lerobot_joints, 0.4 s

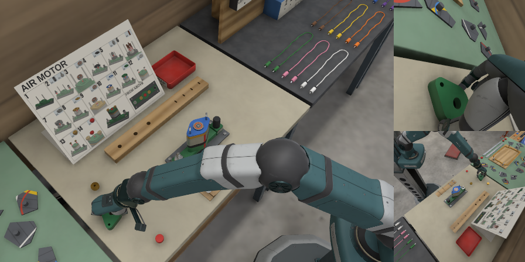R joints 12 53 78 10 -15, 753 -142 16, 2 -17 -99, 100 1 2, 34, tips 14 13 125, 15 80 125, 6 44 66. Torso joints 630. Base. Camera 514 238 964, -2 -58 -82, -100 3 0
{"j1.pos": 12.0, "j2.pos": 53.4, "j3.pos": 77.5, "j4.pos": 9.7, "j5.pos": -15.5, "grip.pos": 35, "thumb_x.pos": 14.4, "thumb_y.pos": 13.5, "thumb_z.pos": 124.5, "index_x.pos": 15.3, "index_y.pos": 80.3, "index_z.pos": 125.2, "middle_x.pos": 6.5, "middle_y.pos": 43.8, "middle_z.pos": 65.7, "t1.pos": 629.6, "forward.pos": 0.0, "left.pos": 0.0, "turn_left.pos": 0.0}

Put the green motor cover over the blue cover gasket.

{"j1.pos": 12.9, "j2.pos": 53.6, "j3.pos": 77.1, "j4.pos": 11.1, "j5.pos": -0.2, "grip.pos": 19, "thumb_x.pos": 16.1, "thumb_y.pos": 27.8, "thumb_z.pos": 123.2, "index_x.pos": 16.3, "index_y.pos": 66.7, "index_z.pos": 123.4, "middle_x.pos": 6.5, "middle_y.pos": 44.8, "middle_z.pos": 62.2, "t1.pos": 629.6, "forward.pos": 0.0, "left.pos": 0.0, "turn_left.pos": 0.0}
